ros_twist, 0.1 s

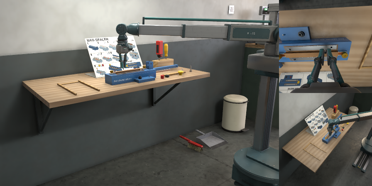R 807 -571 931, 0 0 -100, 100 0 0, 8. Base. Camera 1687 866 1227, -55 -79 -27, -82 58 -1

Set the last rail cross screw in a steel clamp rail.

twist: {linear: {x: 0.030, y: -0.005, z: -0.025}, angular: {x: 0.00, y: 0.00, z: 0.00}}
gripper: {position: 0.000}
cmd_vel: {linear: {x: 0.000, y: 0.000}, angular: {z: 0.00}}
